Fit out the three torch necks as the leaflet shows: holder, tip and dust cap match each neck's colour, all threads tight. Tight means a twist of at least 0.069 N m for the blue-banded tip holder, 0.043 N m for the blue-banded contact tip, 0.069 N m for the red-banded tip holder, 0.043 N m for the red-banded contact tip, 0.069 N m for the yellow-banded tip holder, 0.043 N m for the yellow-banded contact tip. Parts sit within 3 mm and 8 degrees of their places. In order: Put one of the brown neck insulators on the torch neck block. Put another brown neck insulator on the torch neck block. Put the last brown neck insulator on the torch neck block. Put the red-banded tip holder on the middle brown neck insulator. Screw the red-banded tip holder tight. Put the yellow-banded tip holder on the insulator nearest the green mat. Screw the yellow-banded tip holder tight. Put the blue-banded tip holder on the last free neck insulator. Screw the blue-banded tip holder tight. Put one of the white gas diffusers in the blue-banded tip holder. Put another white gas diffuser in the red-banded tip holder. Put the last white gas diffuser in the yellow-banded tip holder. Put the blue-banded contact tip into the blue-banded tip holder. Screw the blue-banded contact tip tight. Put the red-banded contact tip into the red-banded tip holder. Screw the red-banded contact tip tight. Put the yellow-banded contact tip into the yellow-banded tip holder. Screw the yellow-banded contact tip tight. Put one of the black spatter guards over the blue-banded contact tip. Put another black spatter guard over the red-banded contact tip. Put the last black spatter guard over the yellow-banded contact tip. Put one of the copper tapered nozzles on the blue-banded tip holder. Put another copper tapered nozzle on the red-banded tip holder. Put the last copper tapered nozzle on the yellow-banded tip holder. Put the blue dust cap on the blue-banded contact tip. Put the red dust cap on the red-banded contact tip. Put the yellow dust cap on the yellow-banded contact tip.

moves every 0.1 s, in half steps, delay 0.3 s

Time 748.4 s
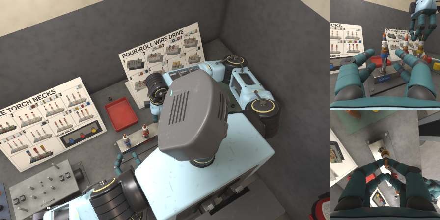C560 R491732373500600500503500400003t519493631i519512631m481505630r481494630e563688397 L458746334490478597599500511042t519529631i519470632m481471631r481529631e412705265

R509498511500584500500e508504499
R511498510500584500500
R512498508500584500500
R511498506500570500500
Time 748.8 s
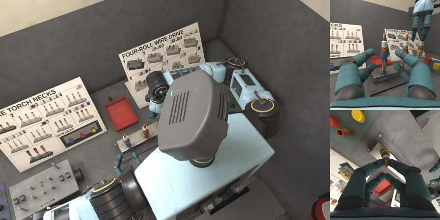C560 R492732376500600500453500412003t519493631i519512631m481505630r481494630e564690396 L458746334490478597599500511042t519529631i519470632m481471631r481529631e412705265

R508498503500544500500
hold
hold
hold
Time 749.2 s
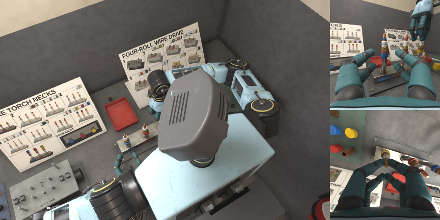C560 R493732377500600500426500433003t519493631i519512631m481505630r481494630e566691396 L458746334490478597599500511042t519529631i519470632m481471631r481529631e412705265

hold
Rt500507497i500489495m500491495r500509495
Rt500499500i500499500m500499500r500499500
Rt500498500i500502500m500502500r500498500
Rt500496500i500504500m500504500r500496500
R504498498t500492500i500508500m500509500r500493500
Rt500492500m500509501r500492501
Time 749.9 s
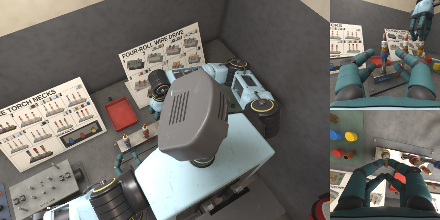C560 R493732377500600500424500435006t519491631i519514631m481506630r481493630e566691396 L458746334490478597599500511042t519529631i519470632m481471631r481529631e412705265

Rt500495500i500502500
Ri500498500
Rm500502500r500498500
Rm500502500
